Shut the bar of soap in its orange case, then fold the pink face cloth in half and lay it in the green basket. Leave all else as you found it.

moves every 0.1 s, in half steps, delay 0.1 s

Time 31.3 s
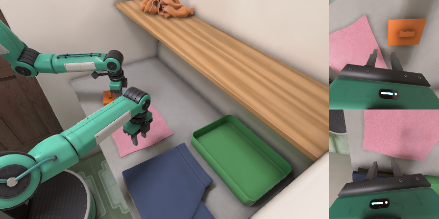C545 R482660368500600500563500578040e427590294 L453661430500600501505499600040e359613432

R514510528502514500500 L517500484498558500500
R513508522502512498500 L517498482498558500500
R508506517500508498500 L515498482500558500500
R506502511500506500500 L515498484500552498500
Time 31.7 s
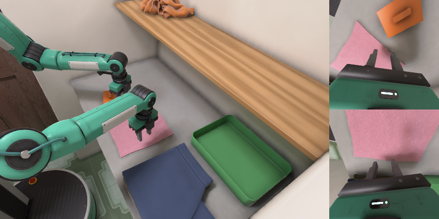C545 R486663375499600500570501571040e428587305 L456661427499600500543500590040e364610438

L508498492500530498500
L501498496500510500500
hold
R498498498
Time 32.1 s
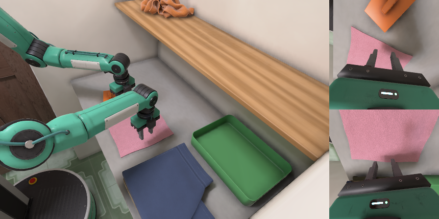C545 R487664377499600500573501568040e429585308 L459661425500600500569500573040e367608441

hold
hold
hold
hold
R497496497
